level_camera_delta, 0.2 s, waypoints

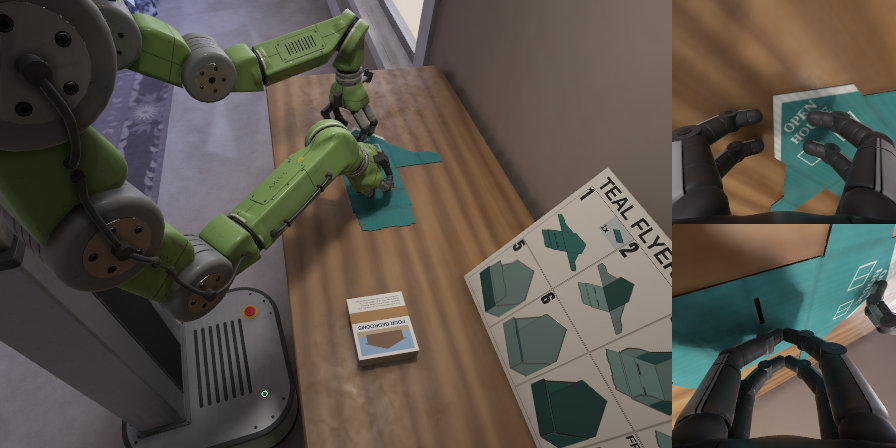R 109 635 648, 44 75 49, -17 -47 87, 0, tips 18 -6 146, 18 5 146, -18 6 147, -18 -5 147. L 44 660 829, 6 100 -4, 78 -7 -63, 43, tips 18 30 130, 18 -29 130, -18 -29 130, -18 29 130. Base. Camera 1406, 1 78 63, 100 -1 0

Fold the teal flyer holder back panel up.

R500500500t500512494i500483491m500482490r500518490 L500500500500499500500t500500500i500500500m500500500r500500500
